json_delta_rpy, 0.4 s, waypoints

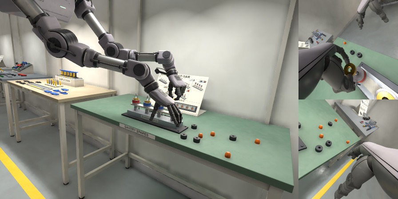R 623 8 983, 0 0 -100, 100 0 0, 96, tips 15 -12 123, 26 105 124, 5 106 125, -16 106 122, -40 102 103. L 622 251 1021, 0 0 -100, -74 68 0, 17, tips 15 -23 109, 23 -66 110, 5 -44 63, -12 -42 56, -28 -40 51. Base. Camera 756 -685 1235, -28 93 -23, 95 30 5

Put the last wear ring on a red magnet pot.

{"right": {"position": {"x": 0.2, "y": -0.1, "z": 0.1}}, "left": {"position": {"x": 4.6, "y": -2.0, "z": -8.7}, "rotation": {"roll": 0.0, "pitch": -0.2, "yaw": -0.1}, "grip": 0.03, "thumb": {"thumb_x": 0.9, "thumb_y": -8.1, "thumb_z": -3.0}, "index": {"index_x": -0.9, "index_y": 8.3, "index_z": -3.5}, "middle": {"middle_x": 0.0, "middle_y": 0.9, "middle_z": 0.4}, "ring": {"ring_x": 0.2, "ring_y": 0.3, "ring_z": 0.6}, "little": {"little_x": 0.3, "little_y": 0.3, "little_z": 0.4}}, "base": {"forward": 0.3, "left": -0.1, "turn_left": 0.0}}
